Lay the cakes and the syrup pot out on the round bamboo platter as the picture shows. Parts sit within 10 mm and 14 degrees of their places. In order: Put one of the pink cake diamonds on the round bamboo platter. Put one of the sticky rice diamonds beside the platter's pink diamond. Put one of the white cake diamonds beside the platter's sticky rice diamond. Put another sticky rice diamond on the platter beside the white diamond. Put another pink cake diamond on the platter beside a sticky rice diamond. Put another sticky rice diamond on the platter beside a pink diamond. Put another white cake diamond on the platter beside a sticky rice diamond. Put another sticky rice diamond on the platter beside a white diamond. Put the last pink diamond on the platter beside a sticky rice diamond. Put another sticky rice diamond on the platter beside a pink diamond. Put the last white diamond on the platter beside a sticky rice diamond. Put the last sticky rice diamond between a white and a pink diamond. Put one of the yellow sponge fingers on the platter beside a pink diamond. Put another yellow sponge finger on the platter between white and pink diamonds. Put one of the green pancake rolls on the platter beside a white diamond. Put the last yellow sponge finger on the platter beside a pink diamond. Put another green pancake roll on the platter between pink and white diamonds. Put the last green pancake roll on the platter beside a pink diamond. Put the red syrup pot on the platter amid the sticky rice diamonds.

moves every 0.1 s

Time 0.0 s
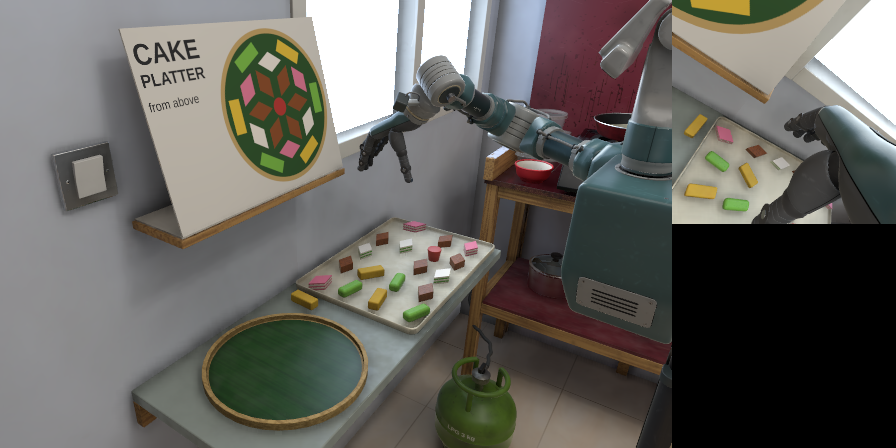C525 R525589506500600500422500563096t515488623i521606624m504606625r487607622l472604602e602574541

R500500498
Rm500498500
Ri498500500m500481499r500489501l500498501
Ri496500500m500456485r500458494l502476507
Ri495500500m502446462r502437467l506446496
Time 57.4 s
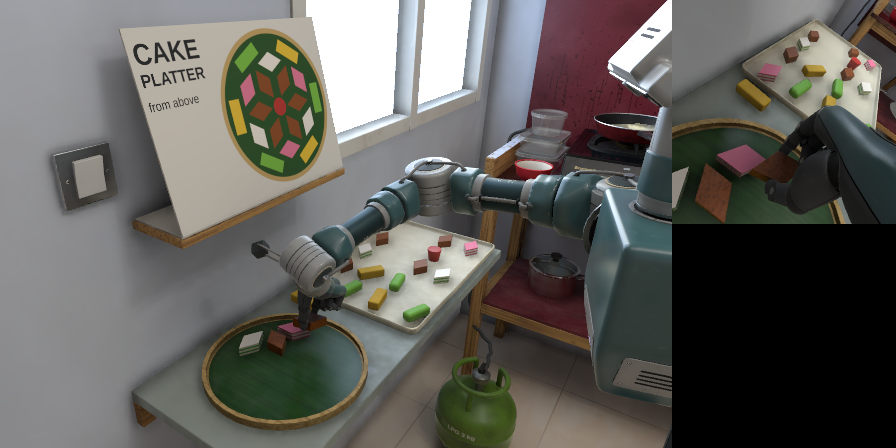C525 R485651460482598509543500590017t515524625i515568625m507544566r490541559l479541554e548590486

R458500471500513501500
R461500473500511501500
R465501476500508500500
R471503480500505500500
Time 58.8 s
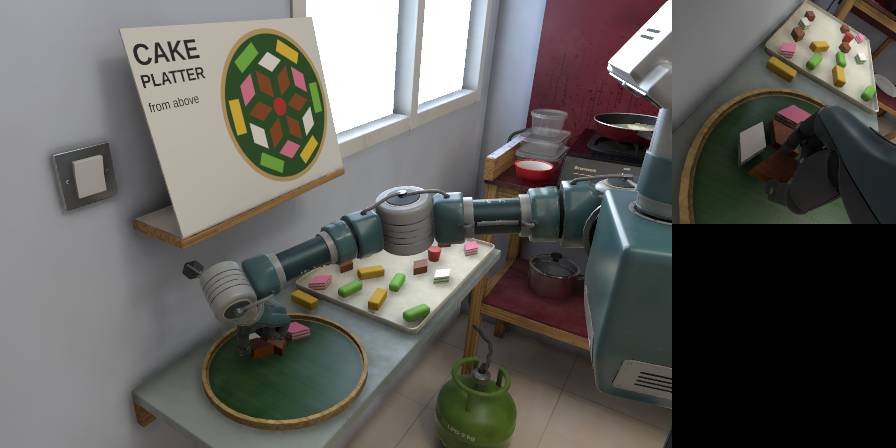C525 R463654445483598511556500583017t515524625i515568625m507544566r490541559l479541554e531592450

hold
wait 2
R501500500
R501501500
R500504500
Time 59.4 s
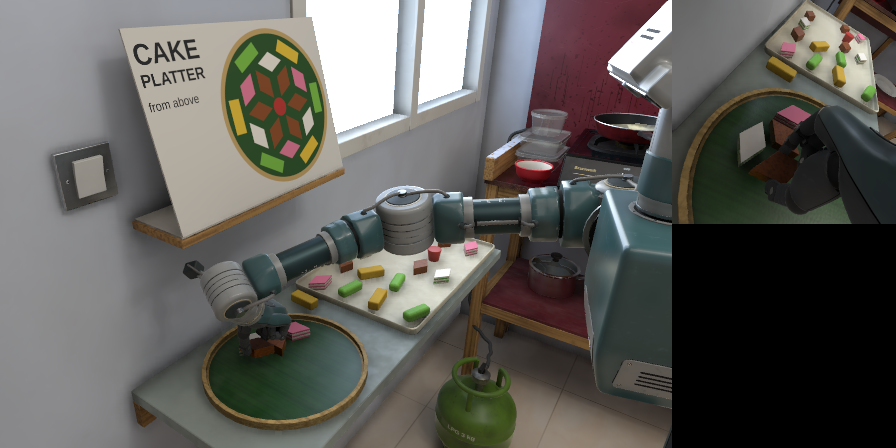C525 R463654445483598511556500583017t515524625i515568625m507544566r490541559l479541554e531592451

R500507500500501500500
R500509501
R500510501
R501509500
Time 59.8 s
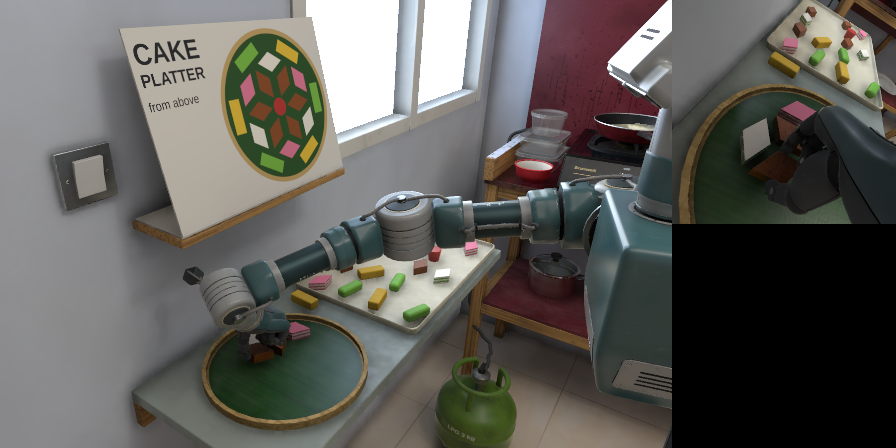C525 R462658446483598511557500582017t515524625i515568625m507544566r490541559l479541554e531594449

R502507499
R502504499
R501502499
hold
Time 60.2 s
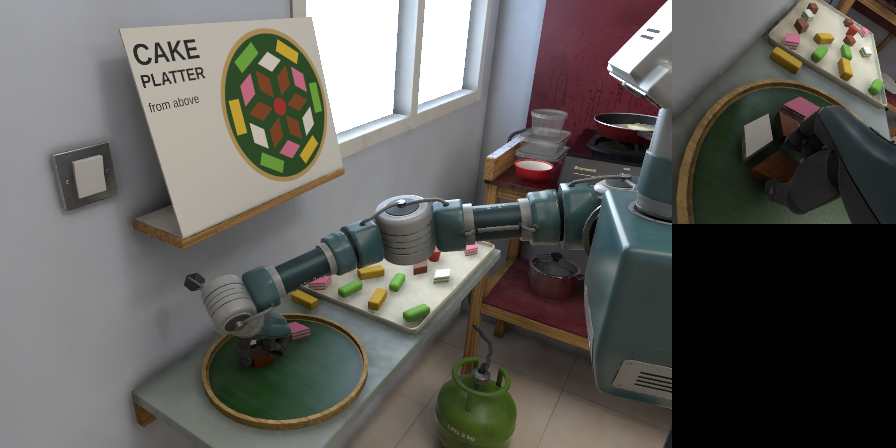C525 R462661446483598511557500582017t515524625i515568625m507544566r490541559l479541554e531596448

hold
hold
Rt500504499i500497499
Rt500501500i500499500
Rt500499500i500501500
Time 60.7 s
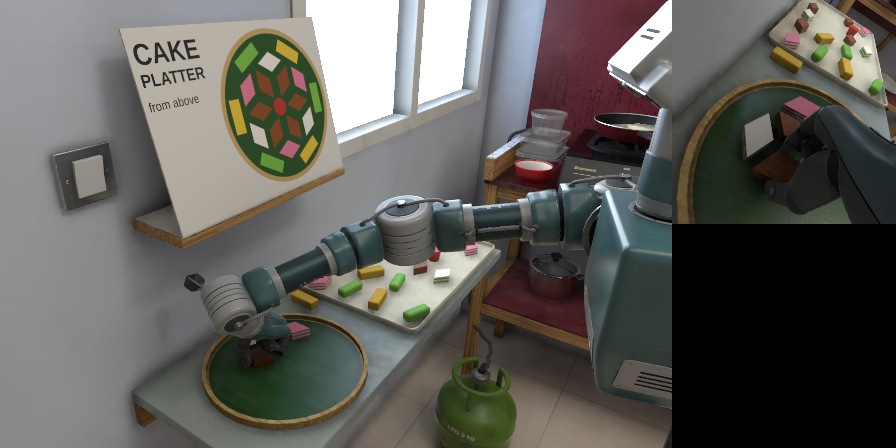C525 R462661446483598511557500582018t515523624i515569625m507544566r490541559l479541554e531596448

Rt500498500i500501500
Rt500497500i500502500
Rt500497500i500503500
Rt500497500i500504500m500500503r500500502l500500502
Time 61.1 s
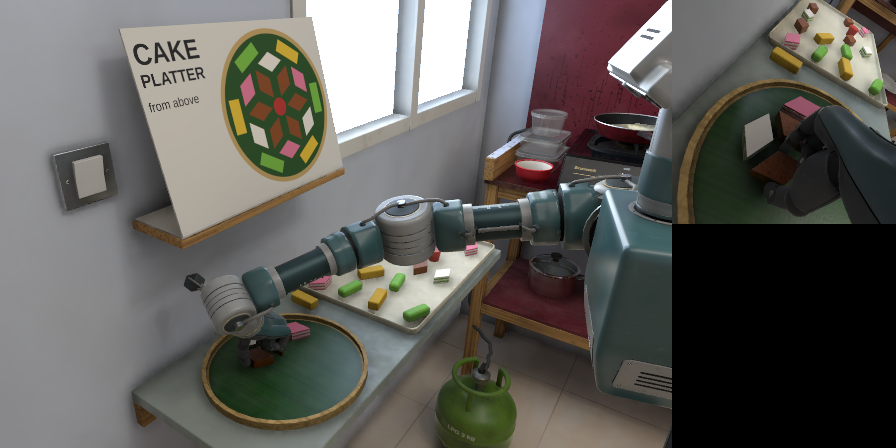C525 R462661446483598511557500582023t515520625i515572625m507544566r490541559l479541554e531596448

Rm500500505
Ri500502500m500500506
Rr500500502l500500502
Rm499500503
Rr499500502
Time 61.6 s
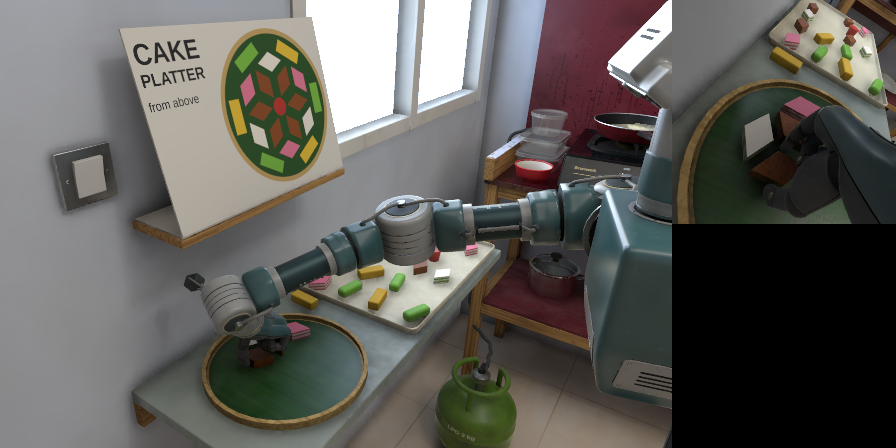C525 R462661446483598511557500582025t515519625i515575625m506543574r490541562l478541557e531596448

Rr499500502l500499501
Rr500500502
Rr500500502
R501498499l501500501
R501495500r500499501
R501490500r500499501l500499501
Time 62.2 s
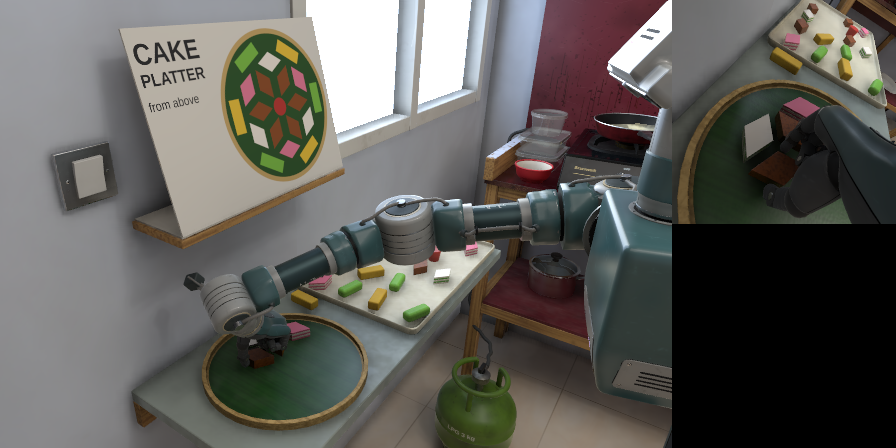C525 R462660446483598511557500582025t515519625i515575626m506543574r490541565l478540558e531595448

R501484500l500499501
R503482502
R507484505
R513488509500499500500
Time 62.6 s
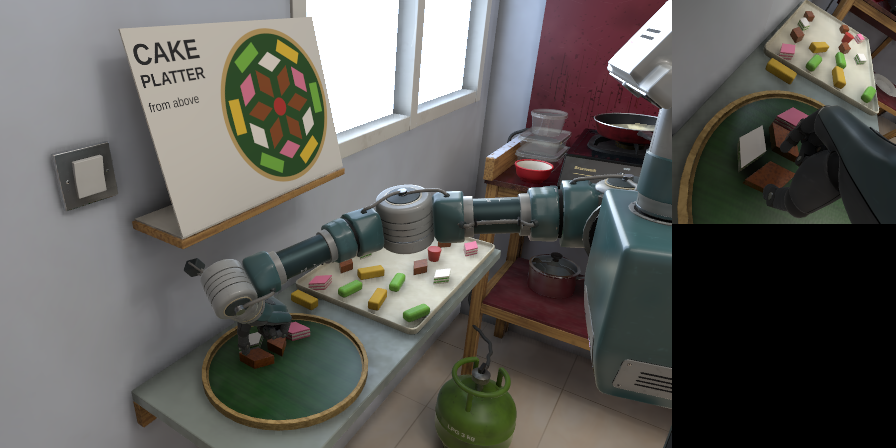C525 R463653447483598512557500582025t515519625i515575626m506543574r490540566l478539559e532591452

R518492514500498500500e508491530
R524494520500497499500e512486536
R529496525500495499500e515480540
R533498529500494498500e520477542
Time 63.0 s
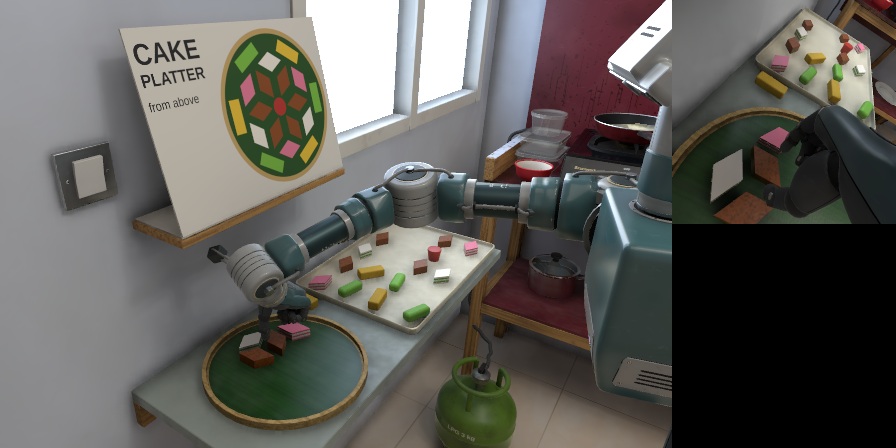C525 R471651454483598511554500584025t515518625i515575626m506543574r490540566l478539559e537585469

R537498532500493498500
R540498534500493498500
R541498534500492498500
R540498534500491497500e532471533
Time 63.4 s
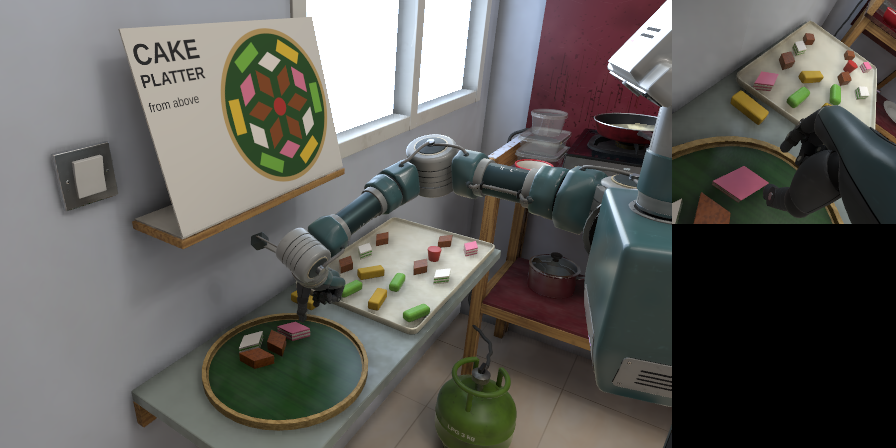C525 R489650471484598509543499590025t515518625i515575626m506543574r490540566l478539559e549579489

R538496535500490497500
R538495535500490497500
R540497534500490497500
R541498532500489497500e549500531
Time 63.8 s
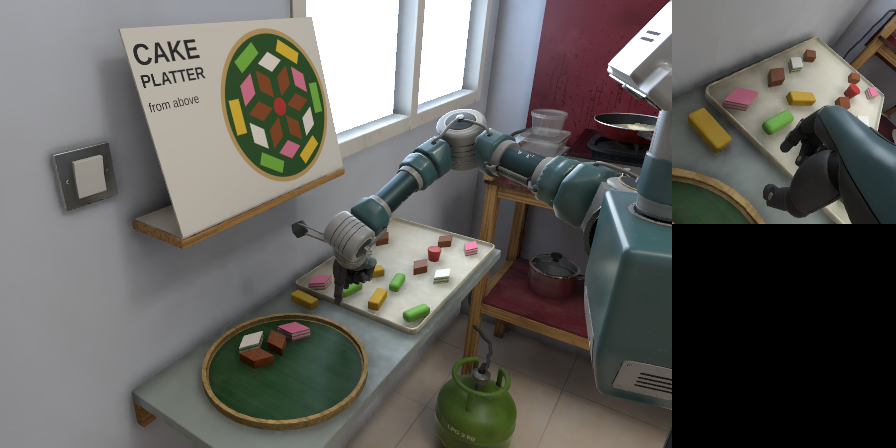C525 R505649486486599507528498596025t515518625i515575626m506543574r490540566l478539559e566570503

R541499531500489497500
R539500531500489498500
R537500532500489498500
R536499532500489497500
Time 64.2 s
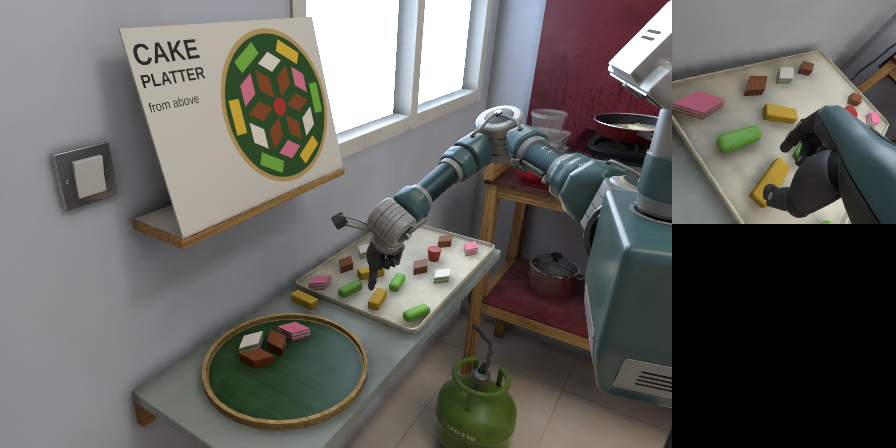C525 R522649501489599504511497599025t515518625i515575626m506543574r490540566l478539559e590571514

R537499531500489497500e564513513
R539498531501488498500
R540497532501488498500
R539497533500489498500
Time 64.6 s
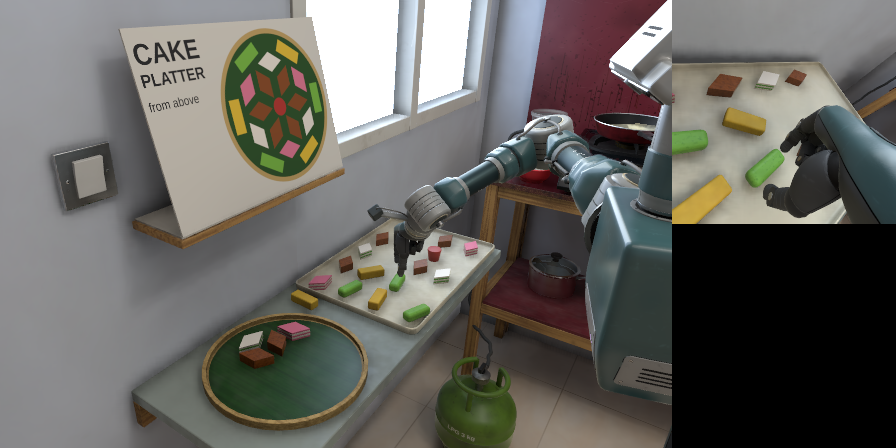C525 R539648515492600503494497600025t515518625i515575626m506543574r490540566l478539559e618576518

R538498534500489498500
R538500535500489498500
R538499535501490498500
R539500533501491498500
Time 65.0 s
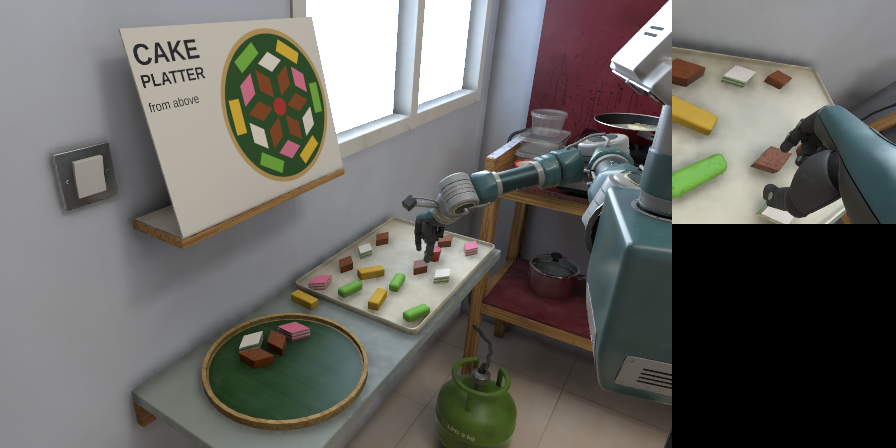C525 R555648531495600501478498597025t515518625i515575626m506543574r490540566l478539559e645584512

R540501531500491498500
R540501532500491498500
R540497534501491498500e533510477
R539496534501492498500e527508479
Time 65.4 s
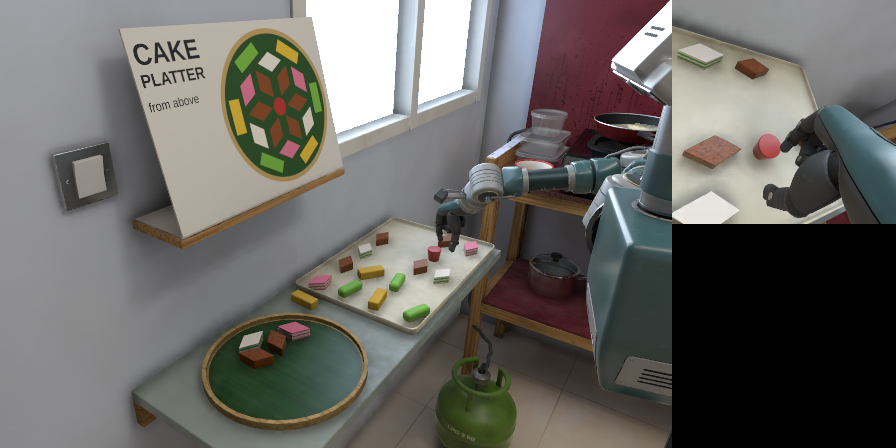C525 R572648546498600501465498594025t515518625i515575626m506543574r490540566l478539559e662589502

R537497531500493499500e521505482
R533500528500495499500e515501487
R529502525500496499500e510501491
R523504520e507501494
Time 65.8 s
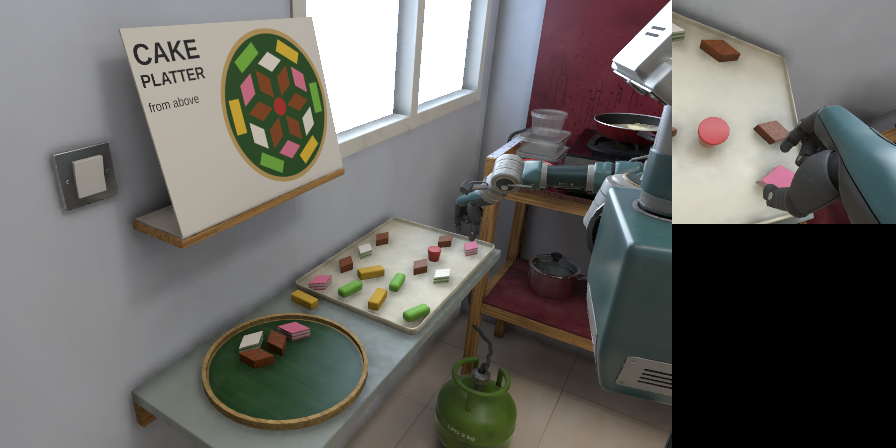C525 R586648559500600500457500590025t515518625i515575626m506543574r490540566l478539559e670590496

R517505515501499500500e503501497
R511506510
R506506504
R503505500
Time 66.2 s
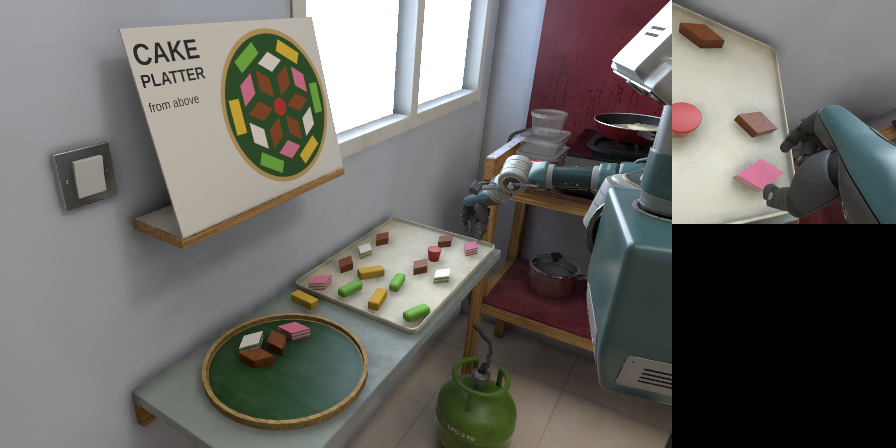C525 R592651564500600501456499590025t515518625i515575626m506543574r490540566l478539559e671590495

hold
R500500499
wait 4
R499499499
R498499499
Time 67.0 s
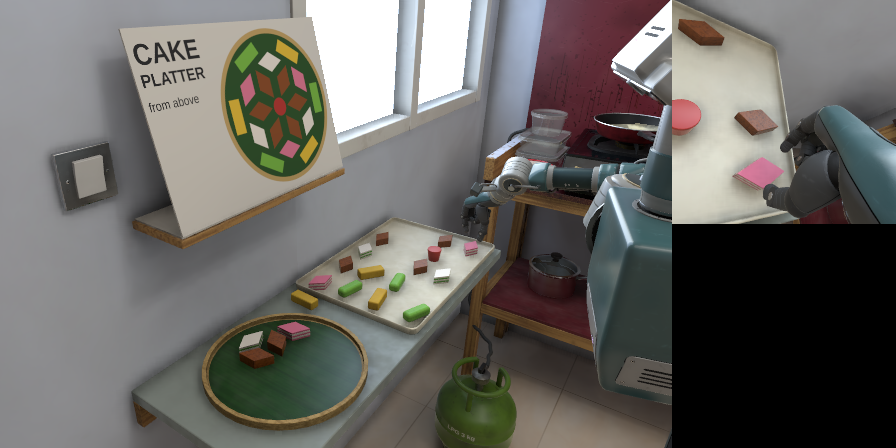C525 R592652564500600501456499590025t515518625i515575626m506543574r490540566l478539559e671590495

hold
hold
hold
R500501498t500497500i500504500
R500503497
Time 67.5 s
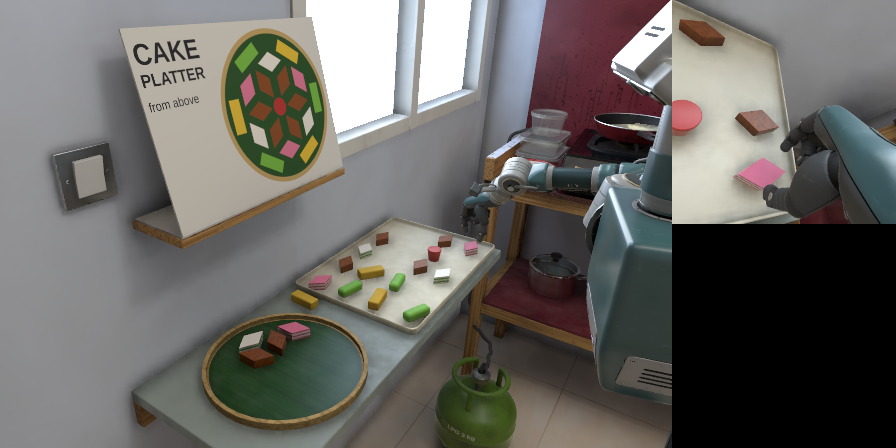C525 R592652564500600501456499590028t515517625i515577626m506543574r490540566l478539559e671590495

R500506497499501500500
R500510497
R500513497500501499500
R499515497500501499500
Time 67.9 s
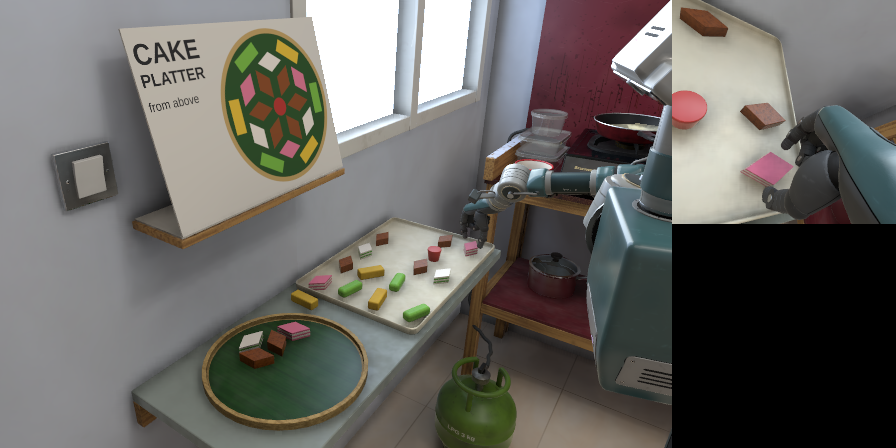C525 R592657563500600500458500591030t515516625i515579625m506543574r490540566l478539559e670590496

R499513498500501500500e496503503
R499511498e497504502
R499508499
R499505499
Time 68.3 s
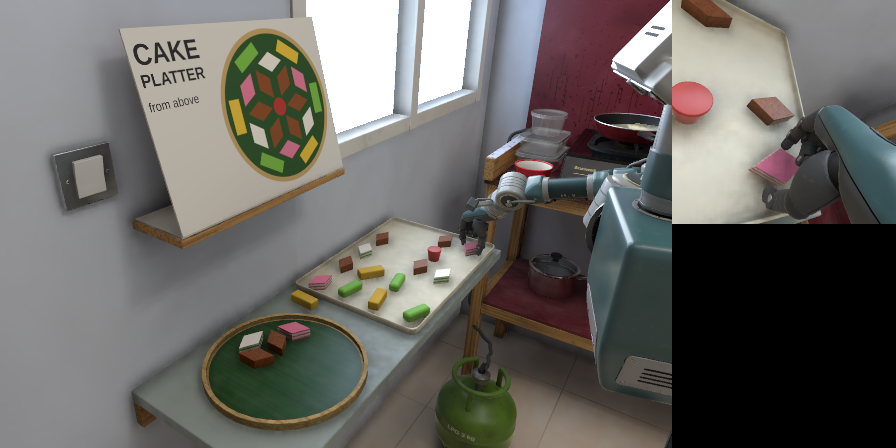C525 R591661563500600500458500591030t515516625i515579625m506543574r490540566l478539559e669591496

hold
R500500499
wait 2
Rt500506500i500495500
hold
Rt500506500i500495500
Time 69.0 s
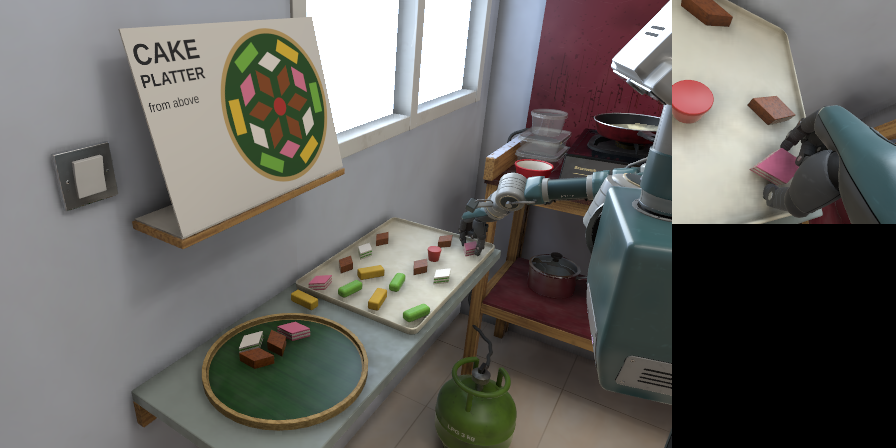C525 R591662563500600500458500591024t515520625i515575626m506543574r490540566l478539559e669591497

Rt500505500i500495500
Rt500504500i500495500
Rt500504500i500495500
Rt500501500i500498500
Rt500505499i500494499m500500499r500500499l501500499
Rt500506498m500500497r500500497l501500497
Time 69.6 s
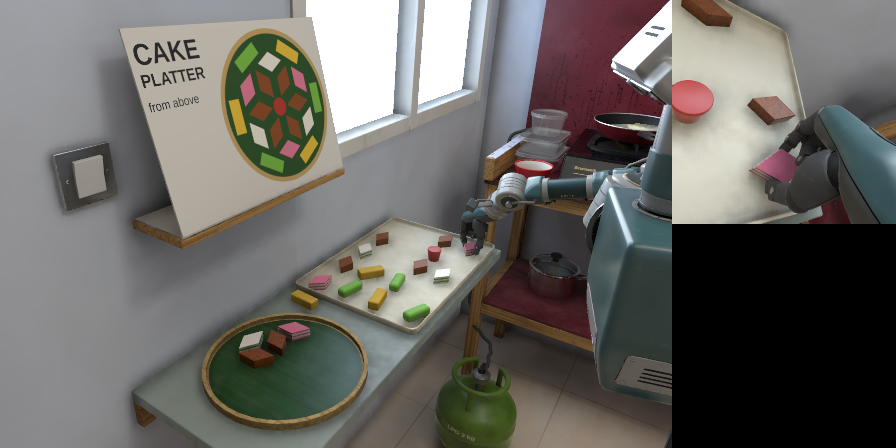C525 R591662563500600500458500591018t515524625i515571626m506543574r490540566l478539559e669591497

Rt501507498i501492498
Rm500500497r500500497l500500497
Rm500500497r500500497
Ri500494499m500500497l500501498
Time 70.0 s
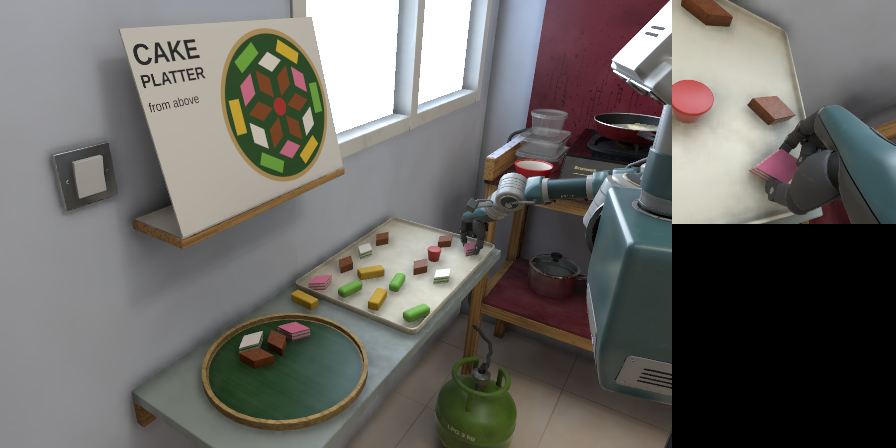C525 R591662563500600500458500591017t515524624i516570625m506543570r490540562l479539556e669591497

R500498499
R500495499t500507499m500501498r500501498l500501499
R500490499
R500484499
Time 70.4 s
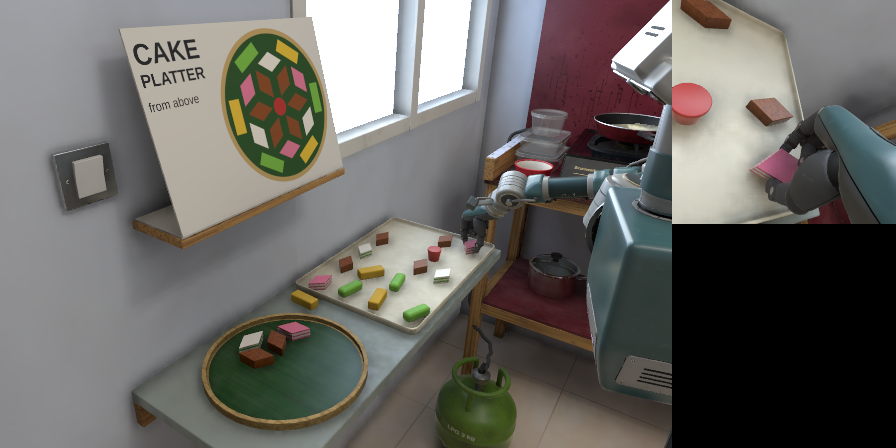C525 R591660563500600500458500591017t515525624i515570625m506544567r490541560l478541554e670590496

R498480497
R495481494e501501499
R489484489500499500500e499502501
R482488484500498500500e496500504
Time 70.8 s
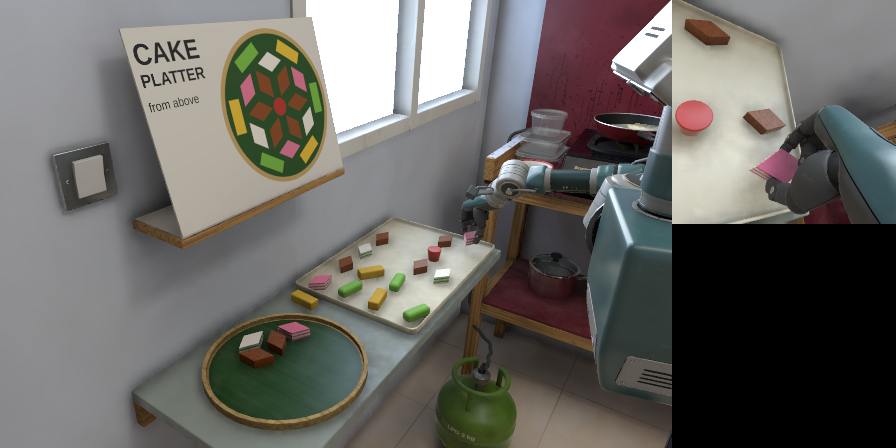C525 R589652561500600500458500591017t515525624i515570625m506544567r490541559l478541554e671590495

R475493478500496500500e492499507
R469496473500495500500e490498509
R466497469500495500500e487498511
R463497465499494500500e484497513
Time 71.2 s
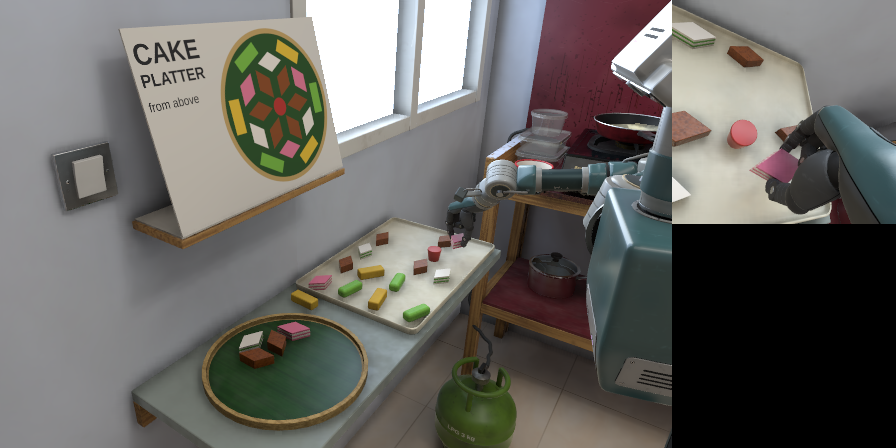C525 R577650550500600500452500588017t515525624i515570625m506544567r490541559l478541554e667590499

R462498464499492500500e481496515
R462500464500491500500e479495516
R463501463500491500500e477495516
R464500462500491500500e475493516
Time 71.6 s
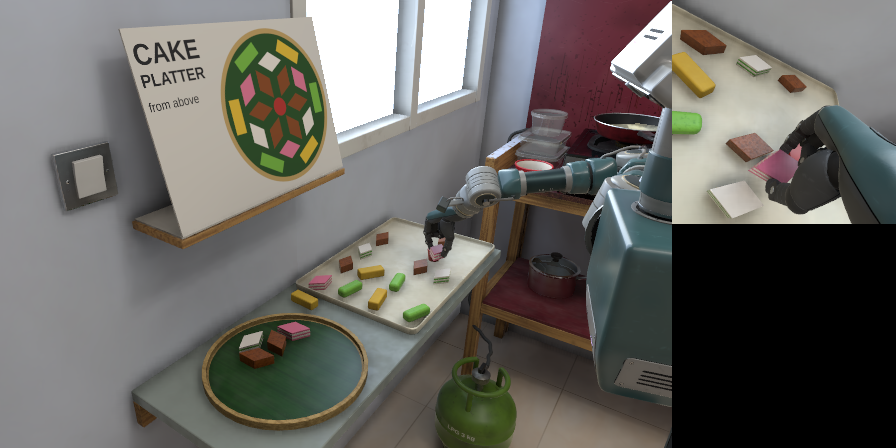C525 R561650534500600500442500581017t515525624i515570625m506544567r490541559l478541554e658588505

R464499463500491500500e473492516
R465499464500491500500e470492516
R463499465500490501500e466491516
R462500465500489501500
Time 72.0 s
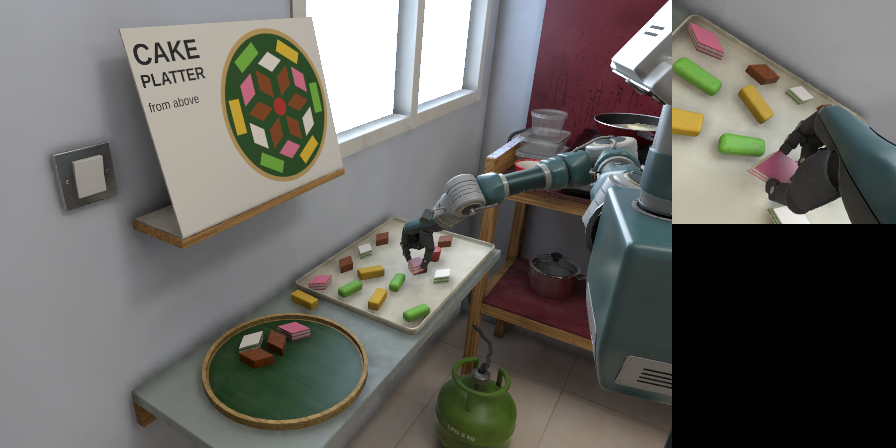C525 R546650518500600500431500572017t515525624i515570625m506544567r490541559l478541554e644584512

R460499464500489500500
R460498462500489500500
R461498461499489500500
R463498461499489501500
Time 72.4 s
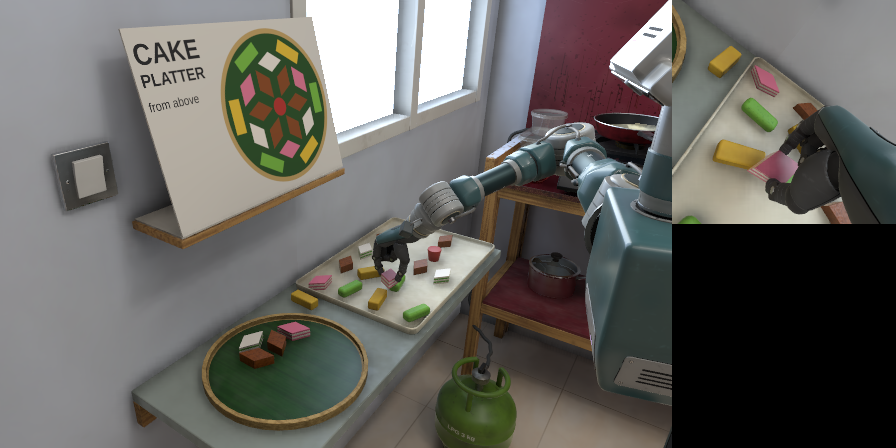C525 R531650504500600500421500562017t515525624i515570625m506544567r490541559l478541554e624579517

R464498462500489501500
R465499464500489500500
R464500465500490500500
R462501466500490501500e453493494
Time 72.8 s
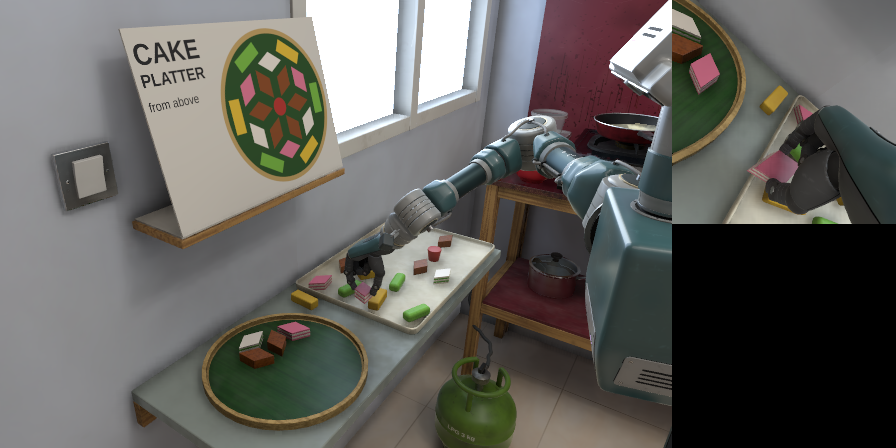C525 R513650486501600500411501546017t515525624i515570625m506544567r490541559l478541554e603576517

R461500466500489501500
R462500465500490500500
R463499463500490500500
R462497463500490501500
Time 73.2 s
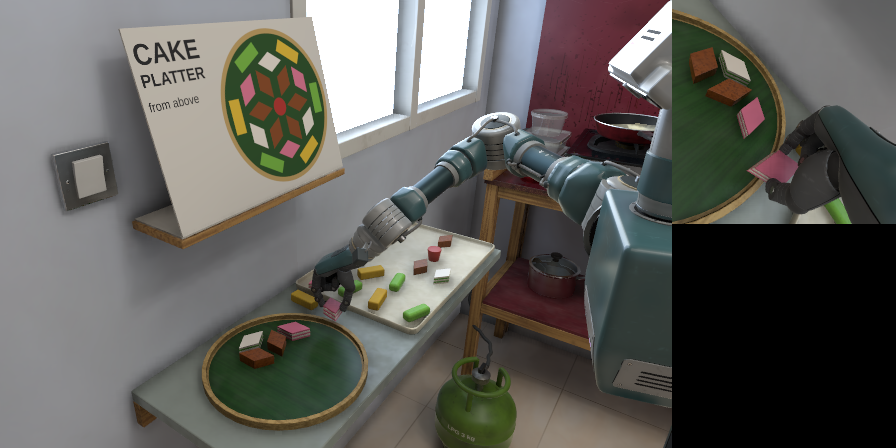C525 R499650473501600500406501534017t515525624i515570625m506544567r490541559l478541554e583574512

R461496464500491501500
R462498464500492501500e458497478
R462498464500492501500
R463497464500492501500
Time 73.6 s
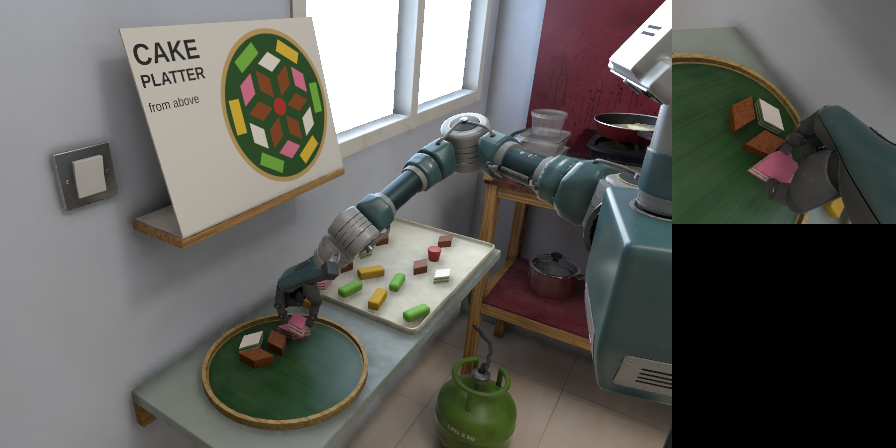C525 R482649457500600500402500521017t515525624i515570625m506544567r490541559l478541554e565572502

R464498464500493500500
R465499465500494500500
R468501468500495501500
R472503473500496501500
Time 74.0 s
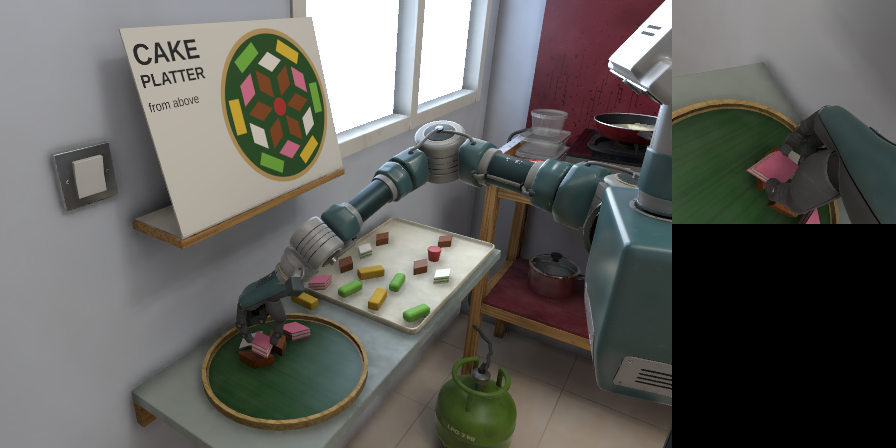C525 R465649441500600500401501510013t515528624i515568625m506544567r490541559l478541554e550574489

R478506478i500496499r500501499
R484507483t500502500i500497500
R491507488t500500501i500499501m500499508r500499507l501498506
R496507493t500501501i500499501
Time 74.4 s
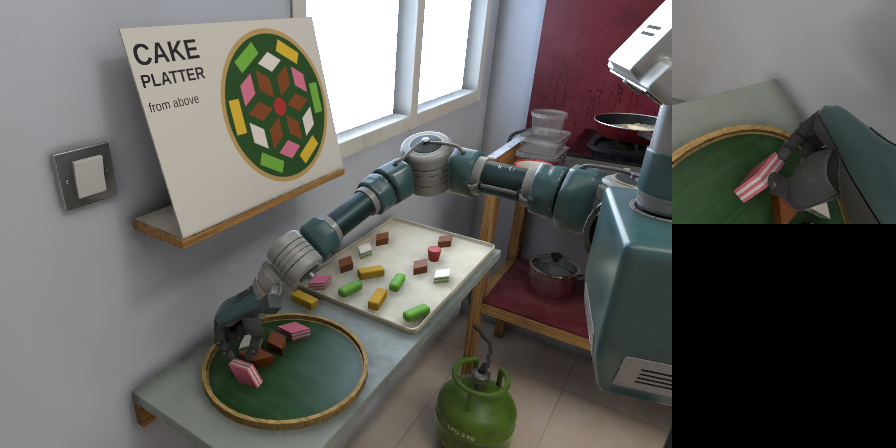C525 R458652433501600499400501508007t515531624i516564625m506544568r490541560l479540555e544577482

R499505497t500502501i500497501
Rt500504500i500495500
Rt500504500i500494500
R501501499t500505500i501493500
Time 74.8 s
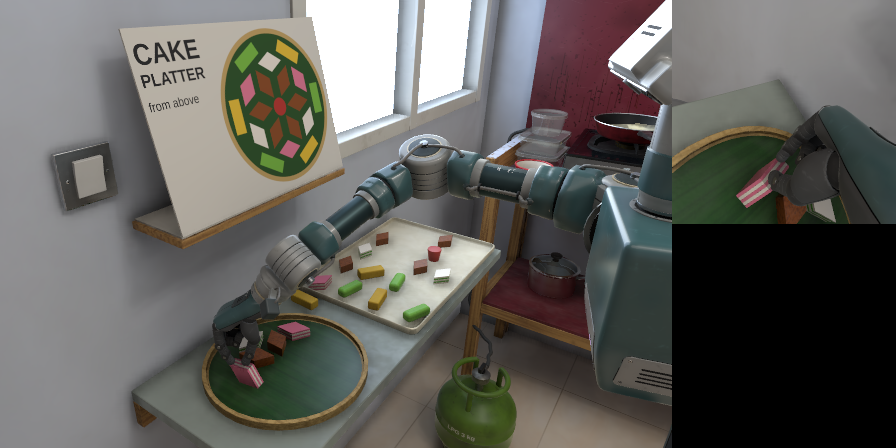C525 R457654433500600499400500508002t515535624i516560626m506543574r490540566l479539560e543578481

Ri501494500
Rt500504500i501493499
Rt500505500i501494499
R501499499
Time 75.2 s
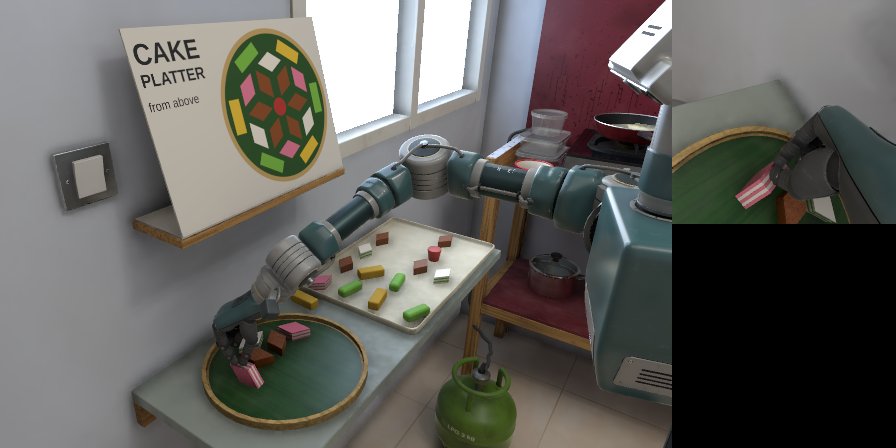C525 R457654433500600499400500508000t515538625i517554626m506543574r490540566l479539560e543578481

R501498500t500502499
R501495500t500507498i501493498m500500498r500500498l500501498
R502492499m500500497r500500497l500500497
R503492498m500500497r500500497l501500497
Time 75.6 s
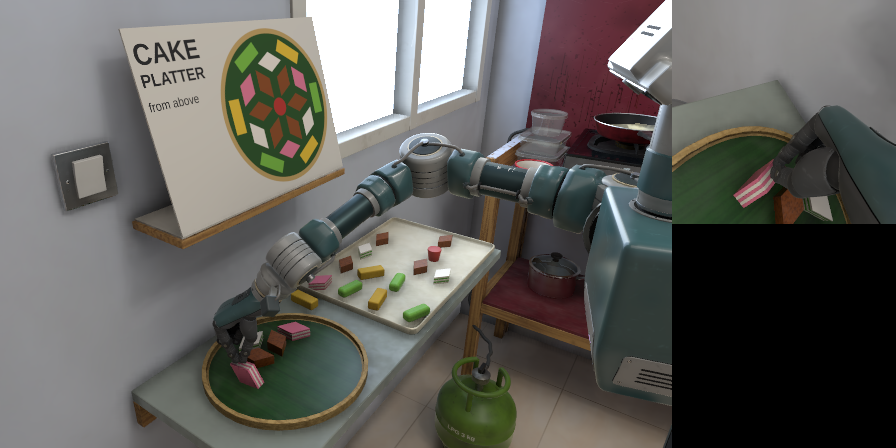C525 R457652433500600499400500509000t515541625i517552626m506543573r490540564l479539558e544577481

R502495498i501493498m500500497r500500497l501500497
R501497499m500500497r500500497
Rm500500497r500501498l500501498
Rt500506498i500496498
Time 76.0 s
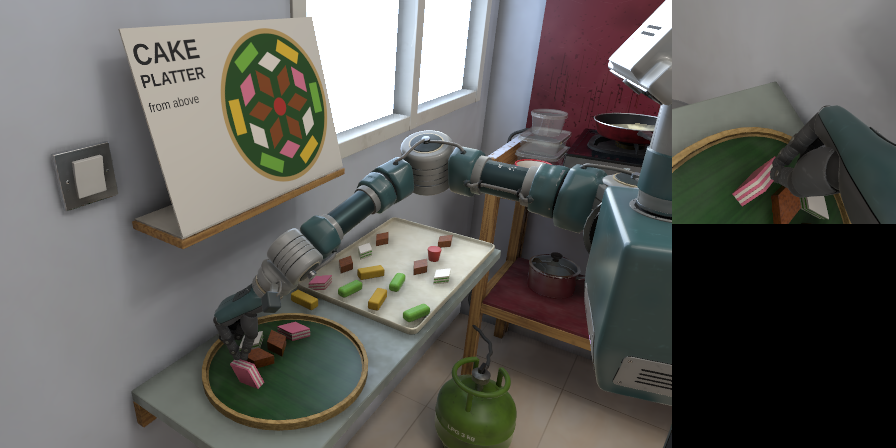C525 R458651433500600499400500509000t515540625i517551625m506543569r490540561l479539555e544576482

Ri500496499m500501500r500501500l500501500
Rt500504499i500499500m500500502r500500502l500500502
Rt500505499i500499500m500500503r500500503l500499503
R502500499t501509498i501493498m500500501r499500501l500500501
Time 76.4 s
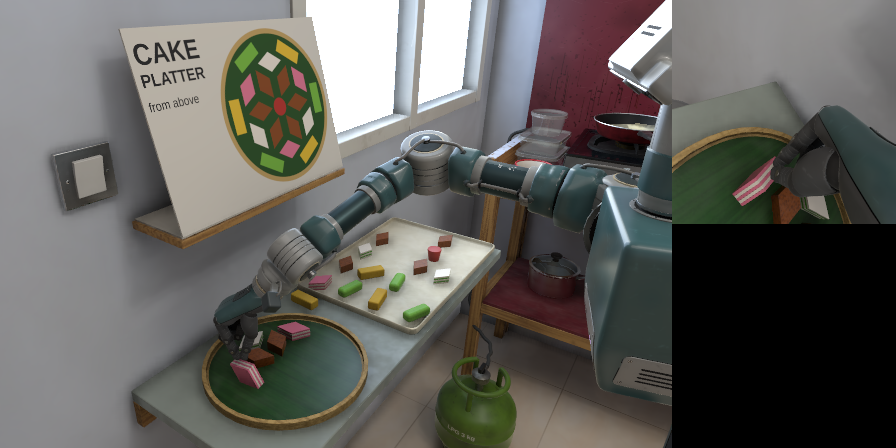C525 R458651433500600499400500508000t515540625i517552626m506544570r491541562l479540556e544576482

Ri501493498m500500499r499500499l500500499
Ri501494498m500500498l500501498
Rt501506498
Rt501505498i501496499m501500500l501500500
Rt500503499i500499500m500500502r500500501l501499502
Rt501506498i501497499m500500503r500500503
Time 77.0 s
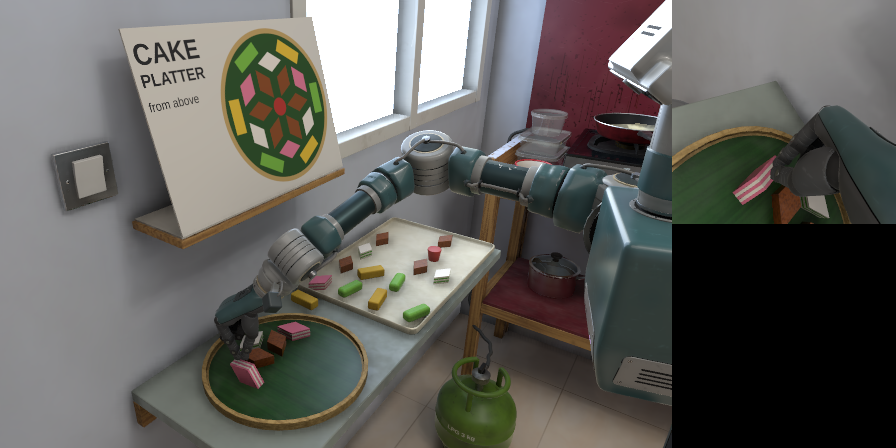C525 R458651433500600499400500508000t515540625i517551626m507544569r490541562l479540556e544576482

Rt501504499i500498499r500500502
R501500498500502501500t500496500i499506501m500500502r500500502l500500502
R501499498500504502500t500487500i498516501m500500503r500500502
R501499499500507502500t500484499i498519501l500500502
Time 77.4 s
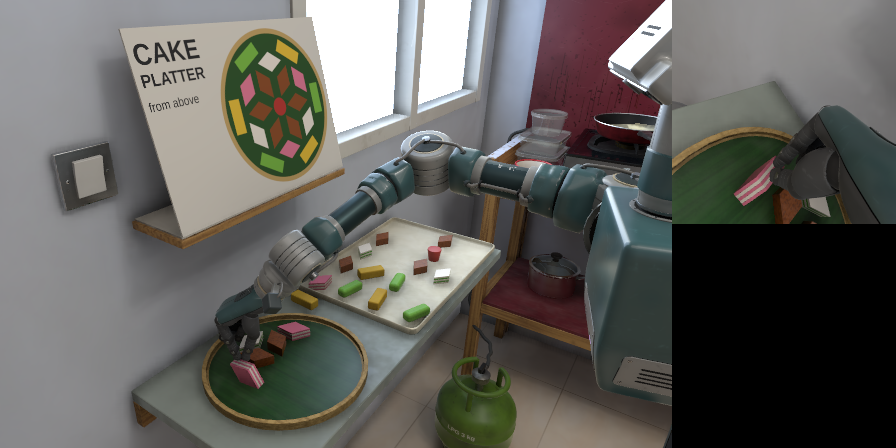C525 R458651433499600499401499510000t514538625i517552626m506544572r490540564l479539558e544576482

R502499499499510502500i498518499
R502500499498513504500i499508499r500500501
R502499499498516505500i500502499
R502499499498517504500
